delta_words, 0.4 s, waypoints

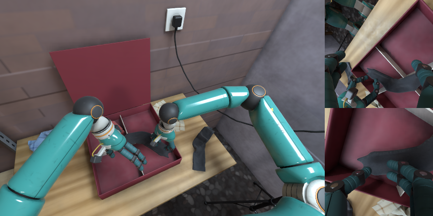R 52 647 339, -3 100 1, -81 -3 59, 27, tips 0 -22 145, 12 22 147, -12 22 146. L -81 540 224, 34 93 -15, -85 38 37, 120, tips 0 70 145, 12 -68 146, -12 -68 146. Base. Camera 1447, 6 75 65, 100 -8 0

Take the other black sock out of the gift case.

R right 3 down 36 away 2 tipaway 1 open 1t500498500i500500500m500499500 L right 0 close 1t500500500i500500500m500500501 B500500500
